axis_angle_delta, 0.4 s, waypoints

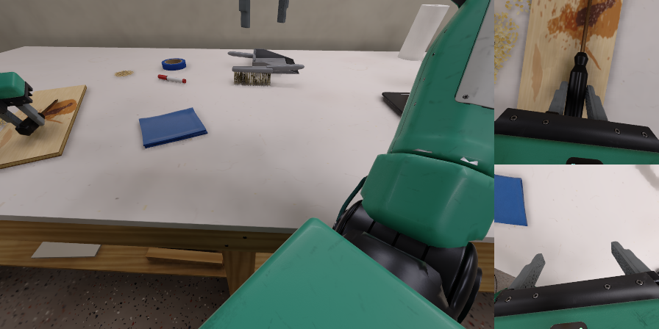R 510 -469 245, 0 0 -100, 0 -100 0, 110. L 803 53 51, 36 -12 -93, -31 -95 0, 29. Camera 117 -57 306, 54 -50 -68, -67 -74 0

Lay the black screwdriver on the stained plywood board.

right position: -0.1 0.0 0.0; rotation: -0.58 -0.81 -0.07 0.1
left position: 0.0 -0.1 -0.3; rotation: -0.09 -1.00 -0.01 1.6; gripper: 0.0
